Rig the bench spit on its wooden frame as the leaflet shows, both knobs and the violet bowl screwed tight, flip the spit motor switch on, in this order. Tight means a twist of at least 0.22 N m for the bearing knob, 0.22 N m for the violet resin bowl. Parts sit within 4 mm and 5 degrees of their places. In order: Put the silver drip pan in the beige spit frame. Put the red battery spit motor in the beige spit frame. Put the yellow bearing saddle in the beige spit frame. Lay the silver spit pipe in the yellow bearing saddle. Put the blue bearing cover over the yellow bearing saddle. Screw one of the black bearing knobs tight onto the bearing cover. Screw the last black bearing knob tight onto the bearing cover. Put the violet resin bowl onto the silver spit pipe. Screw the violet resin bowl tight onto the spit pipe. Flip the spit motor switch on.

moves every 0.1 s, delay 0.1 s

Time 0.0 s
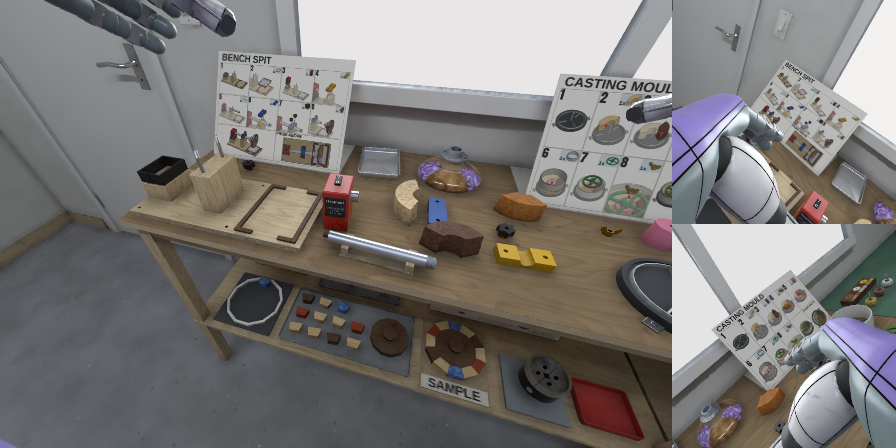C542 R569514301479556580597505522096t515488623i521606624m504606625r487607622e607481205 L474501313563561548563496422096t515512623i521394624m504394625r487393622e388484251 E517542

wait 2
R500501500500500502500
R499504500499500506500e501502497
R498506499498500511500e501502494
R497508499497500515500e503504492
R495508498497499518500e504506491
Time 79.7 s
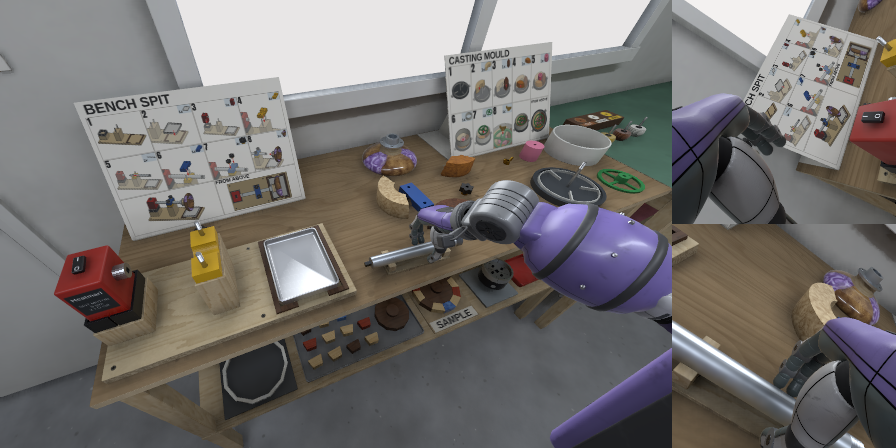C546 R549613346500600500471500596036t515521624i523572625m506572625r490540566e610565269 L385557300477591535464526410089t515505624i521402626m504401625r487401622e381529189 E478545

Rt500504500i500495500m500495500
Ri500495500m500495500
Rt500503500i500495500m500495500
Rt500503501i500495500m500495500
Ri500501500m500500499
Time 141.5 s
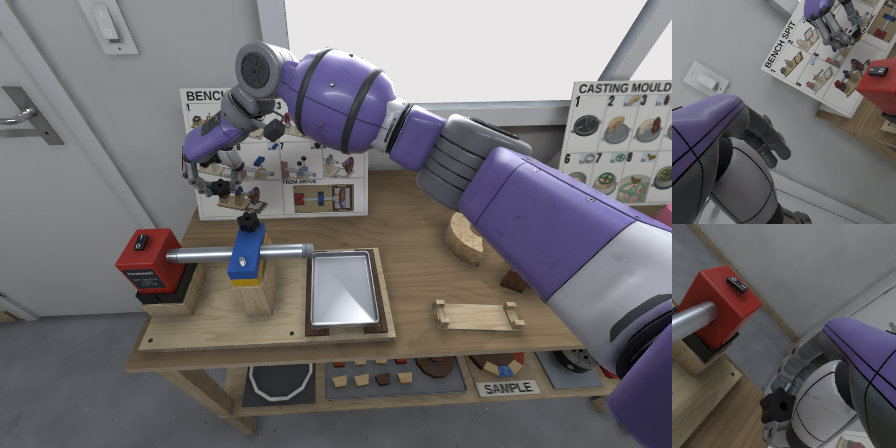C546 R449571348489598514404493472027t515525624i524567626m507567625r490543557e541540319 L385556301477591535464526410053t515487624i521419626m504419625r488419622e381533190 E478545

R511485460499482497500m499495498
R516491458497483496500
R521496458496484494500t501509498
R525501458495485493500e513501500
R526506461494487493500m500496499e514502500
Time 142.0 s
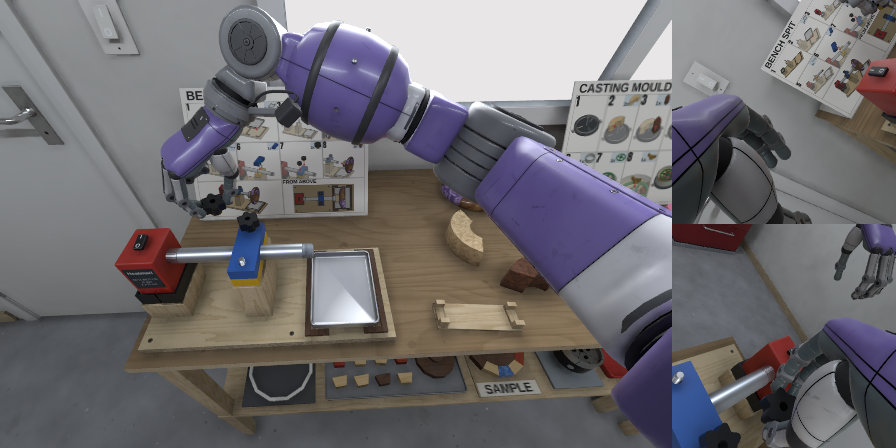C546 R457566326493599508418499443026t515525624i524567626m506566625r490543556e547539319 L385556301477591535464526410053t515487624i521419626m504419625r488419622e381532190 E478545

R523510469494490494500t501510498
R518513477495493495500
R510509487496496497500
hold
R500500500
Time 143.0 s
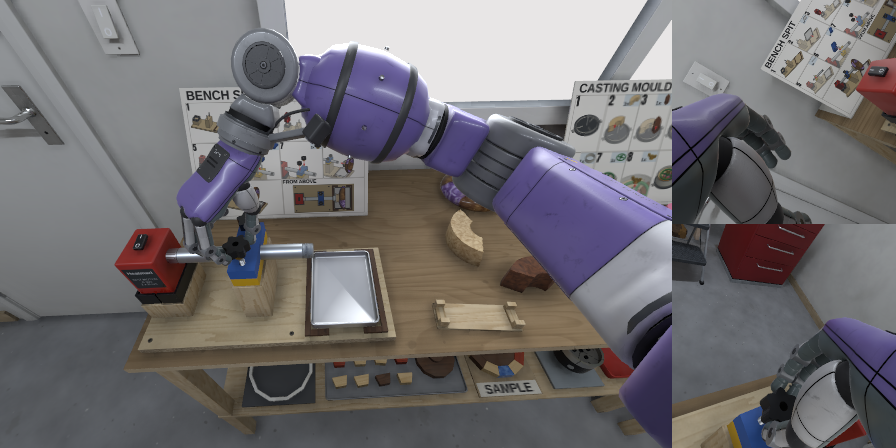C546 R466570313498600500428499431026t515526624i524567626m506567625r490543556e551543319 L385556301477591535464526410053t515487624i521419626m504419625r488419622e381532190 E478545

R500505500
R500506500
R500507500
R500507500
R500506500
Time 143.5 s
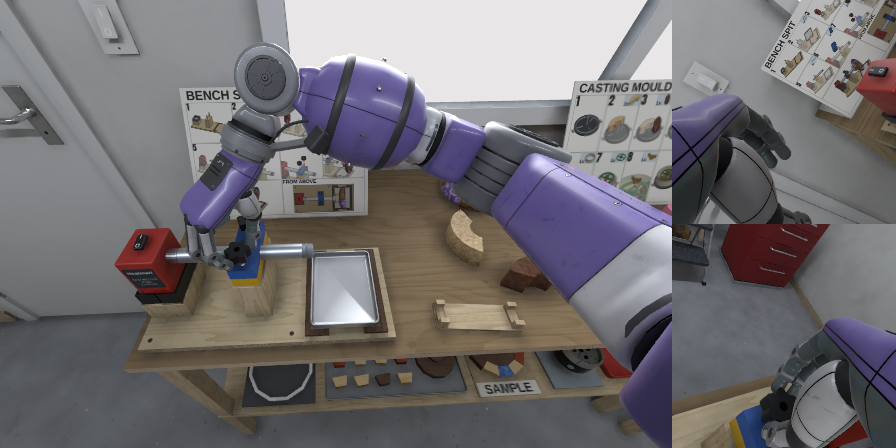C546 R466574313498600500428498430026t515526624i524567626m506567625r490543556e551544318 L385556301477591535464526410053t515487624i521419626m504419625r488419622e381533190 E478545

R500504500
hold
hold
R500501500500515500500
R500501501500531500500
R500501501500542500500
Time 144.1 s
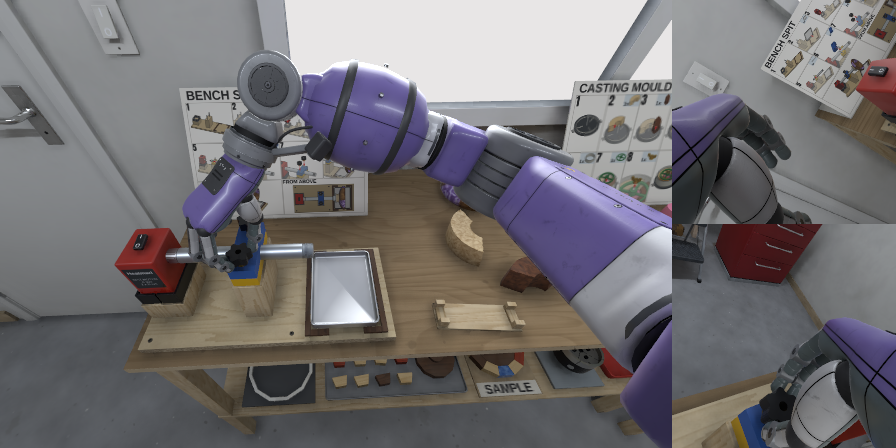C546 R466574313498600500419499442026t515525624i524567626m506566625r490543556e556545318 L385556301477591535464526410053t515487624i521419626m504419625r488419622e381533190 E478545

R500501501500549500500
R500501501500551500500
R500501501500550500500
R500501501500546500500
R500501501500538501500
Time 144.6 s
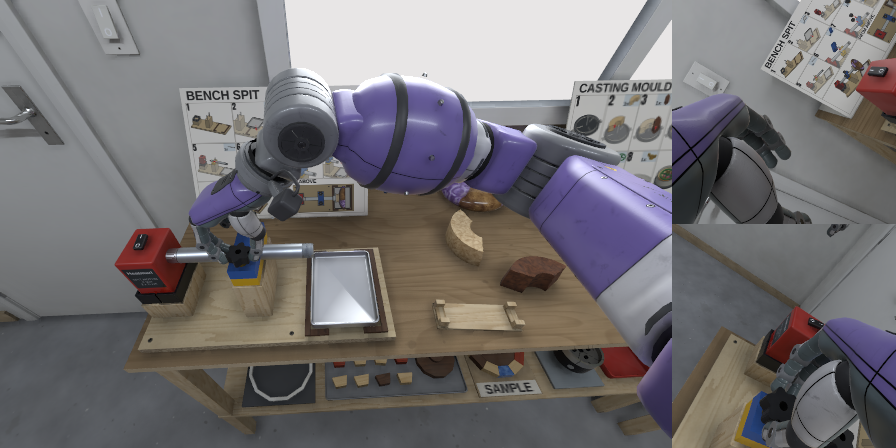C546 R466575313500600501404499526026t515525624i524567626m506567625r490543556e561544317 L385556301477591535464526410053t515487624i521419626m504419625r488419622e381532190 E478545

R500500501501522501500e491498501
hold
R500501501500501500500
hold
R499501500499499499500t500507499i499497499
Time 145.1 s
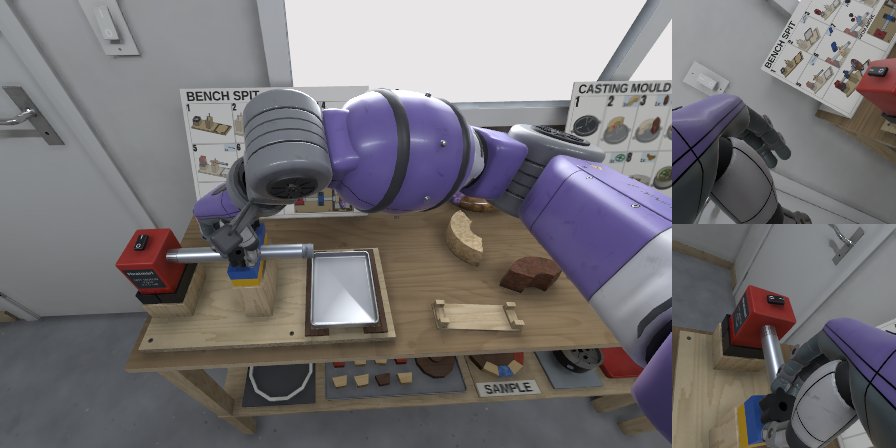C546 R466575313499600502414498551026t515525624i524566626m506566625r490543556e559544318 L385557301477591535464526410053t515487624i521419626m504419625r488419622e381533191 E478545

R495501497499492499500t500502500i500499500m500499500
R491501493498484499500t500499500i500501500m500501500
R486501491498478500500t501500500i500502500m500502500
R481500492499475500500t502500499i500503500m500503500
R480500496500474501500t502502499i500503500m500504500
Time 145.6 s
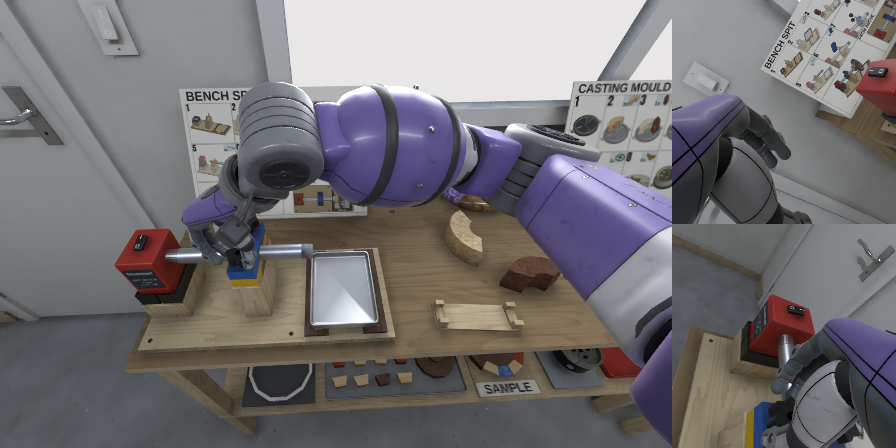C546 R463575311500600500406500533033t513519625i523567625m506567625r490543556e558544318 L385556301477591535464526410053t515487624i521419626m504419625r488419622e381533190 E478545

R480500500500473501500t500503499i500504500m500504500
R486499506500473501500t498505499
R492499511500473501500t494506499
R500500514500473501500
R508501513500474500500t488497500
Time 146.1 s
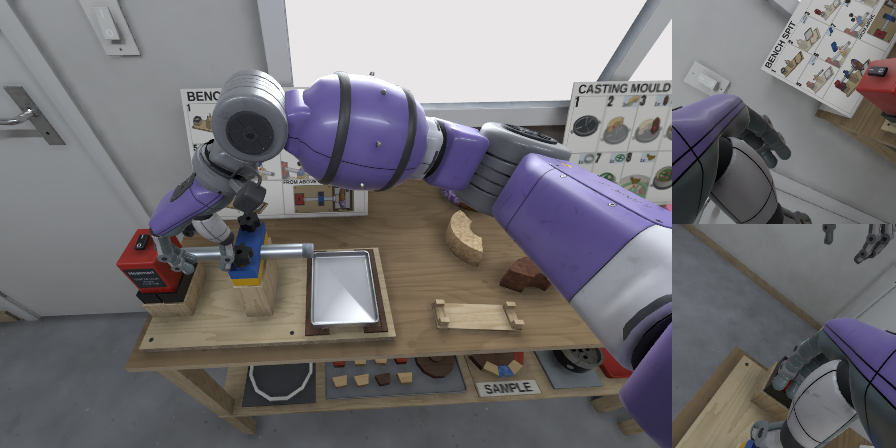C546 R455575312500600500402500481030t523527623i523572625m506571625r490543556e550544319 L385556301477591535464526410053t515487624i521419626m504419625r488419622e381533191 E478545

R514502509500473500500t489491501
R518502502500473501500t494488502
R519501496500473501500t498488502
R518500493500475500500t502491501e500498501
R513500490499485500500t504496501m500501500
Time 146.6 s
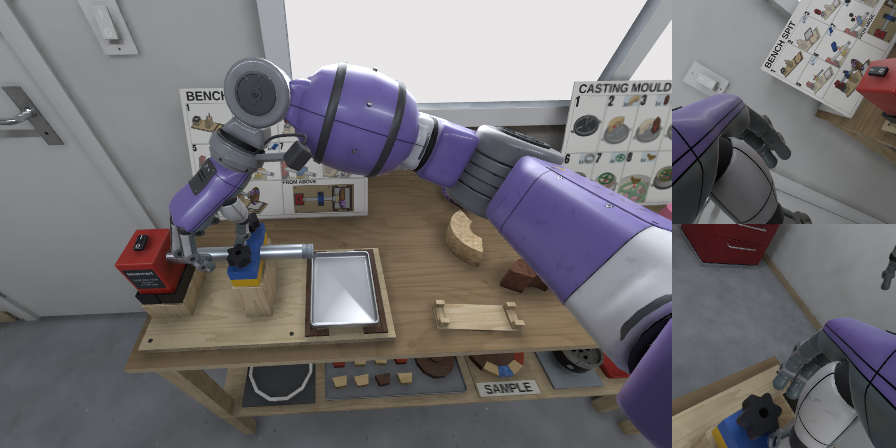C546 R463575313500600500422500437039t509518624i523572625m506571625r490543556e550545318 L385556301477591535464526410053t515487624i521419626m504419625r488419622e381533190 E478545

R508500489499495500500t505503500i500501500r500498504
R504499487t504505500r500497506
R500500486500500499500t505508500r500498506
R495500486t505509500
R490500487t504510499
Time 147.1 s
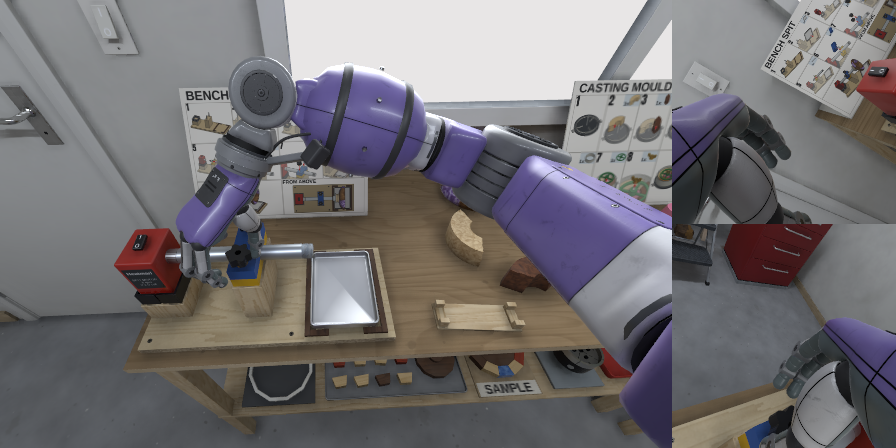C546 R466575307500600500428500430043t514515625i523573625m506572625r490541562e551545318 L385556301477591535464526410053t515487624i521419626m504419625r488419622e381532190 E478545

R486500491t501511499
R483500496t499510498
R483499503t496508499
R485500510t494504499
R489501515t492499500
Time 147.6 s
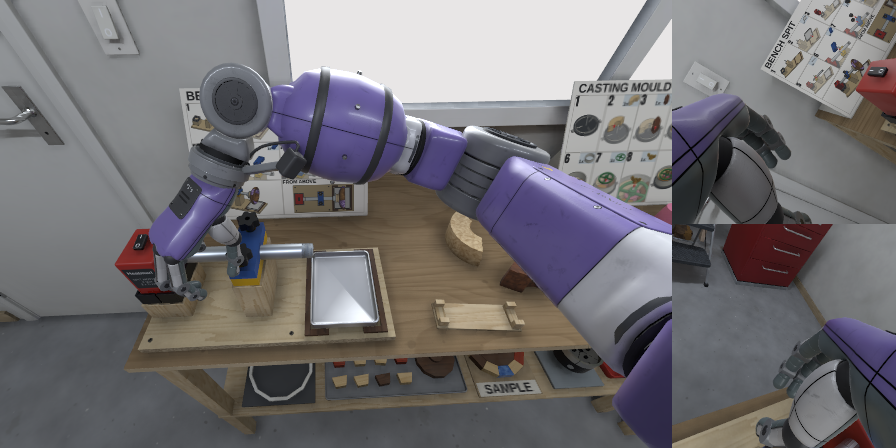C546 R459575305501600500428500430029t521528623i523573625m506572625r490541562e544545318 L385556301477591535464526410053t515487624i521419626m504419625r488419622e381533191 E478545

R494501518t492495500
R502501517t493492501
R509501514t496490502
R513501511t499489502
R514501507t502489502
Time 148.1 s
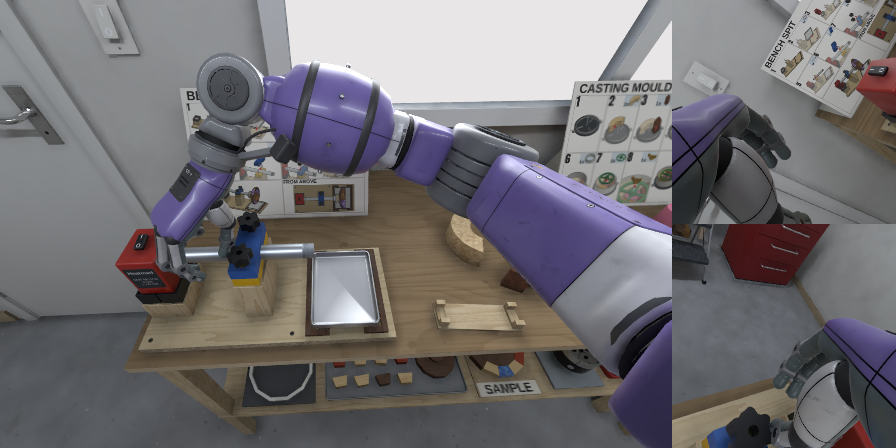C546 R459575312500600500428500430030t510527623i523573625m506572625r490541562e545544318 L385556301477591535464526410053t515487624i521419626m504419625r488419622e381533190 E478545

R514500501t504491501
R514500496t506493501e516498500
R512500492t507496501
R508500489t507500500
R502500487t503503500
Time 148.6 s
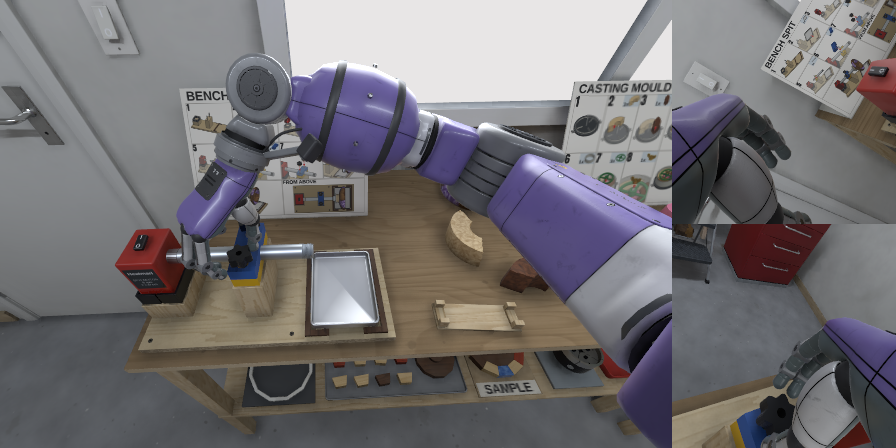C546 R466575310500600500428500430042t515515625i523573625m506572625r490541562e551545318 L385556301477591535464526410053t515487624i521419626m504419625r488419622e381533190 E478545

R497500487t500505500r500500502
R493501487t499506500
R490500488t499508499
R485500493t498510499
R482500499t497510499
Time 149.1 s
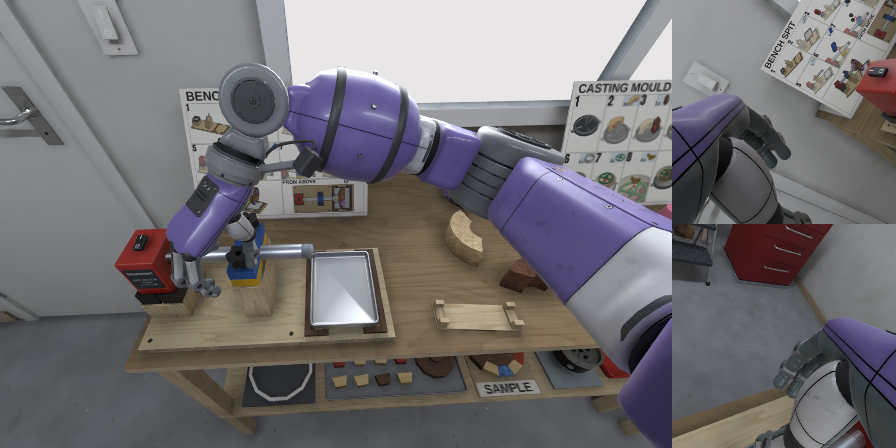C546 R463575304501600500428501430042t518516625i523573625m506572625r490541564e548545318 L385556301477591535464526410053t515487624i521419626m504419625r488419622e381533190 E478545

R483500506t494509499
R487501512t491504499
R492501517t492499499
R498501518t493495500
R505501516t496492501
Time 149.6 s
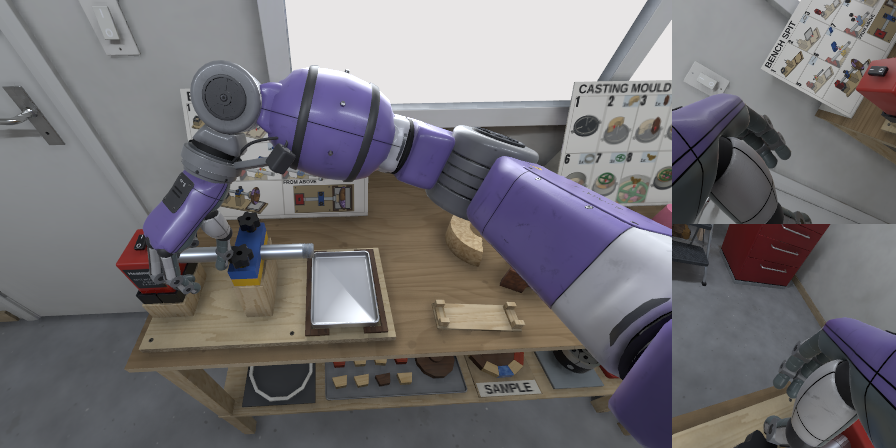C546 R457575308500600500428500430027t514531623i523573625m506572625r490541564e542544318 L385556301477591535464526410053t515487624i521419626m504419625r488419622e381533191 E478545

R510501513t498490501
R513501510t500489502
R515501506t502490502
R515500499t504492501
R514500495t506495501
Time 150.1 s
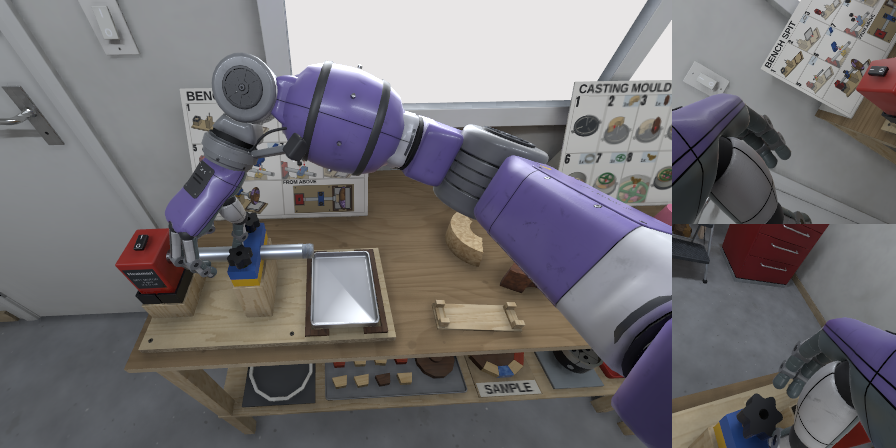C546 R462576313500600500428500430037t509520624i523573625m506572625r490541564e548545318 L385556301477591535464526410053t515487624i521419626m504419625r488419622e381533190 E478545

R510500490t507497501e512499500
R506500488t507500500e509499500
R500500487t504503500e503500500
R496501487t500505500
R491500488t499507500
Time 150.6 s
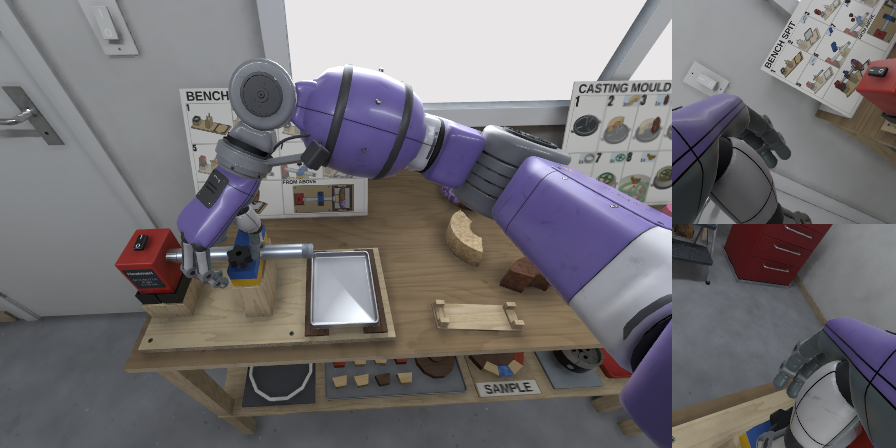C546 R466576307500600500428500430043t516514625i523573625m506572625r490541564e551545318 L385556301477591535464526410053t515487624i521419626m504419625r488419622e381533190 E478545

R488500490t499509499
R485500495t497510499
R482500501t496510499
R484500509t493508499
R488501514t491502499
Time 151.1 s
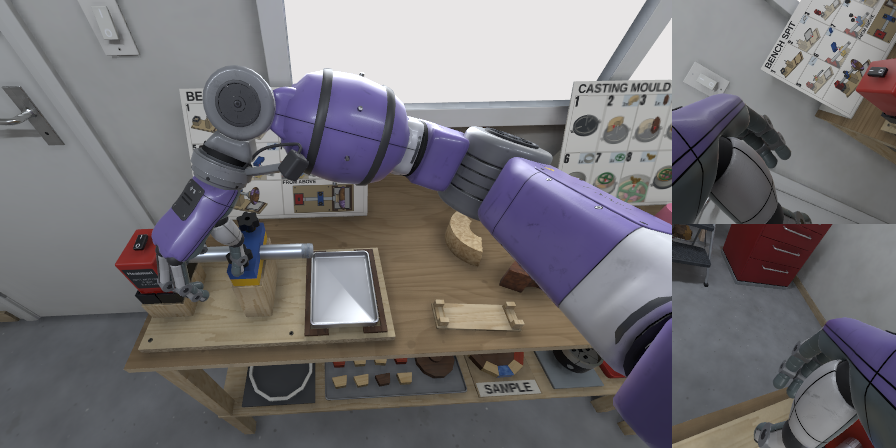C546 R459575304500600500428500431032t520526624i523573625m506572625r490541564e544545319 L385556301477591535464526410053t515487624i521419626m504419625r488419622e381533191 E478545

R494501517t492498500
R501501518t494494500
R507501516t496491501
R511501512t499490501
R514501508t501489502
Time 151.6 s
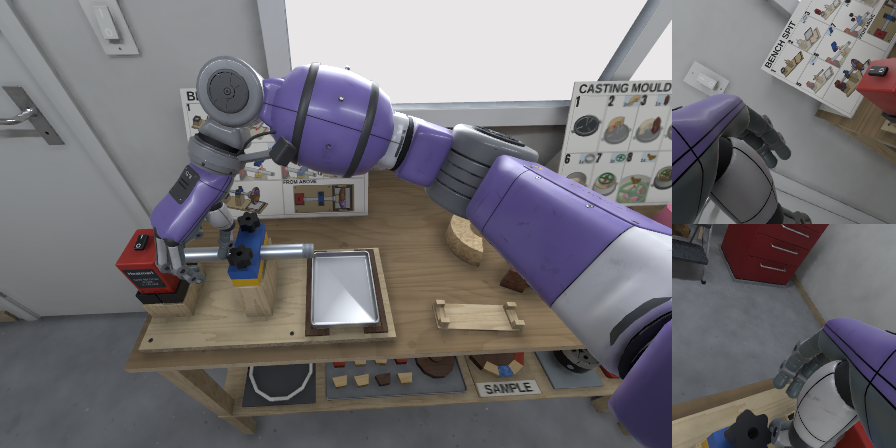C546 R459576311500600500428500430029t509529623i523573625m506572625r490541564e544544318 L385556301477591535464526410053t515487624i521419626m504419625r488419622e381533190 E478545

R515501504t504488502
R515501500t506486502
R514501498t510487502
R510500500t508495501
R506500503t505500500
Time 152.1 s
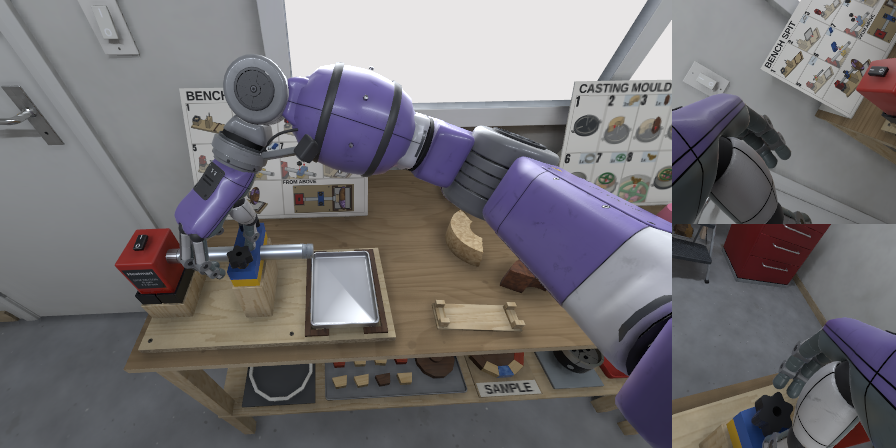C546 R464576312500600500428500430042t512516624i523573625m506572625r490541564e549545318 L385556301477591535464526410053t515487624i521419626m504419625r488419622e381533190 E478545

R503500504t501505500r500500501
Rt499507500
hold
Rt499503500
R500500500500502500500t499503500i500497500m500497500r500499501
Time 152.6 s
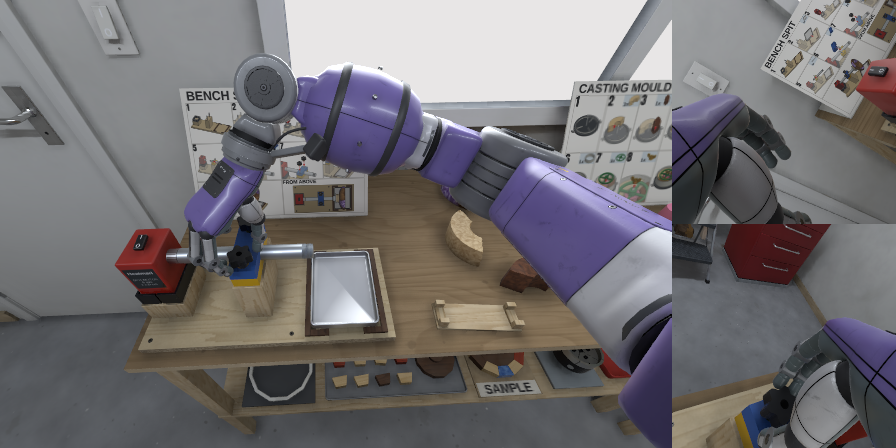C546 R466576313500600500428500430037t516521625i523573625m506572625r490541565e551545318 L385556301477591535464526410053t515487624i521419626m504419625r488419622e381533190 E478545

R500500500500511500500t499506500i500495500m500495500e511497500
R500500500500520500500i500495500m500495500
R500499500500520500500t500506500i500499500m500495500
R500500500500515501500t500501500m500498500
R500500500500508501500t502515496i499492498m500493497r500501499
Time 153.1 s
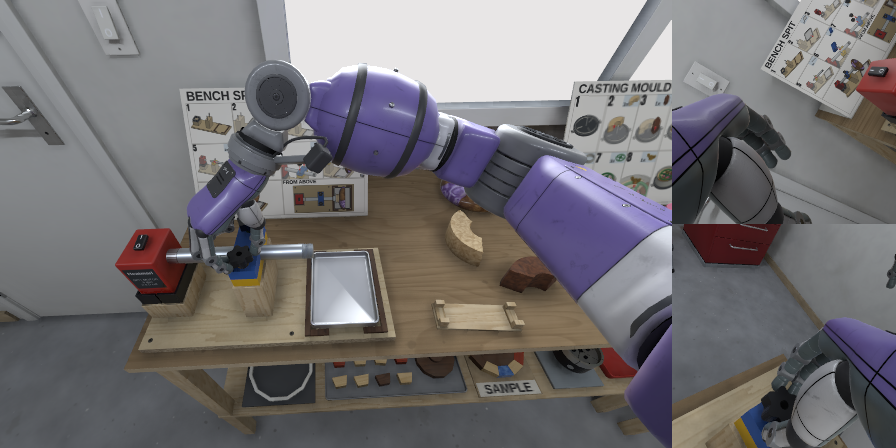C546 R466576313500600500413500451028t514526625i524569626m506568626r490540566e557545318 L385556301477591535464526410053t515487624i521419626m504419625r488419622e381533190 E478545

R500500500500505500500t504529489i498485496m499486494r500500497
R500500500500514500500t504529489i499485496m499486494
R500500500500528500500t504526490i499487496r500500497
R500500500500539500500t506529489i498487496m500485494r500500497
R500499500500545500500t507524492i497489497m500489496r500500497
